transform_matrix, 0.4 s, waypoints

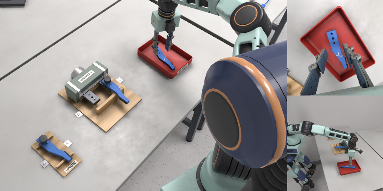R 618 -206 911, 0 0 -100, -13 -99 0, 46. Base. Camera -110 398 1845, 48 -35 -81, -53 -84 5
matrix: 0.992 -0.126 0.000 0.618 -0.126 -0.992 0.001 -0.206 0.000 -0.001 -1.000 0.911; gripper: 0.046
base: 0.000 0.000 0.000

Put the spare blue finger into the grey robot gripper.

matrix: 0.994 -0.109 0.002 0.612 -0.109 -0.994 0.001 -0.184 0.002 -0.002 -1.000 0.972
